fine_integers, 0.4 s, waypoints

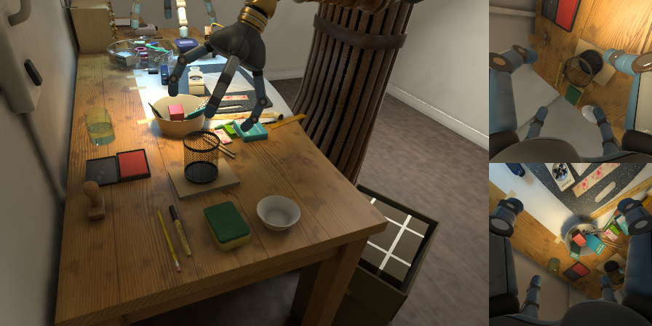R 583 73 277, 0 0 -100, 0 100 0, 195, tips 0 -110 179, 109 0 179, 0 109 179, -109 0 179. L 583 423 183, 53 22 -82, -26 -88 -40, 148, tips 0 84 179, 84 0 179, 0 -84 179, -84 0 179. Camera 754 1012 489, -32 -74 -60, -93 36 5
58319,7307,27673,-15,-31384,26,19540,0,-10956,17894,10936,2,17900,1,10936,17900,-10936,2,17900,58325,42278,18254,-26646,5231,-7045,14829,0,8411,17855,8387,-19,17914,13,-8377,17880,-8383,-18,17864

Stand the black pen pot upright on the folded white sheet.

58245,7352,27697,-12,-31397,18,19540,0,-10955,17894,10935,2,17900,1,10935,17900,-10935,2,17900,54404,40694,21038,-27247,5358,-6237,15618,0,8811,17855,8787,-19,17914,13,-8777,17880,-8783,-18,17864
